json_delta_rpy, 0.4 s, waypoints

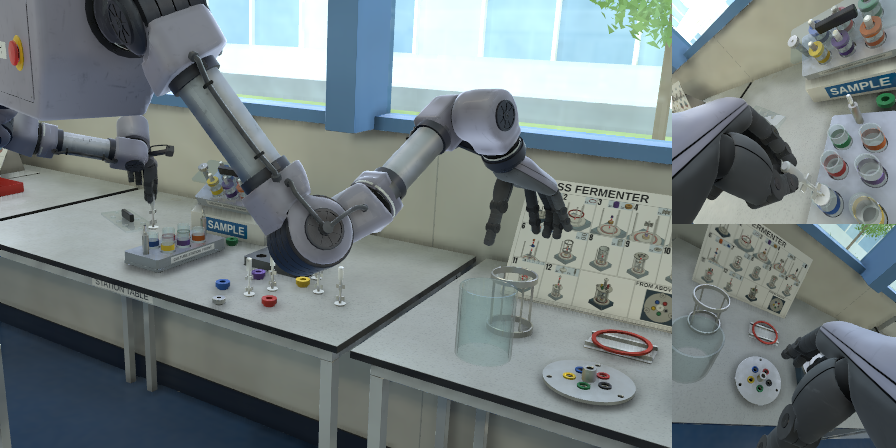R 551 -418 1103, 0 0 -100, 100 -9 0, 96, tips 15 -12 123, 26 105 124, 5 106 125, -16 106 122, -40 102 103. L 375 595 976, 7 8 -99, -50 -86 -11, 1, tips 14 -37 124, 21 -58 126, 5 -48 123, -12 -42 56, -28 -40 51. Base. Camera -370 -1117 1425, 60 76 -27, 79 -61 3

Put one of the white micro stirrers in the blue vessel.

{"right": {"position": {"x": 0.0, "y": -1.1, "z": 0.4}, "rotation": {"roll": -0.1, "pitch": 0.0, "yaw": 0.0}, "thumb": {"thumb_x": 0.0, "thumb_y": 0.1, "thumb_z": 0.0}, "index": {"index_x": 0.0, "index_y": -0.1, "index_z": 0.0}, "middle": {"middle_x": 0.0, "middle_y": -0.1, "middle_z": 0.0}, "ring": {"ring_x": 0.0, "ring_y": -0.1, "ring_z": 0.0}, "little": {"little_x": 0.0, "little_y": -0.1, "little_z": 0.0}}, "left": {"position": {"x": -1.1, "y": 9.2, "z": -7.0}, "rotation": {"roll": 0.4, "pitch": -0.3, "yaw": 0.0}, "grip": 0.00, "thumb": {"thumb_x": 2.5, "thumb_y": -10.1, "thumb_z": -3.6}, "index": {"index_x": -1.0, "index_y": 10.0, "index_z": -3.8}, "middle": {"middle_x": 0.0, "middle_y": 0.5, "middle_z": -0.2}, "ring": {"ring_x": 0.1, "ring_y": 0.0, "ring_z": -0.1}, "little": {"little_x": 0.2, "little_y": -0.1, "little_z": -0.1}}, "base": {"forward": 0.2, "left": 0.3, "turn_left": 0.0}}
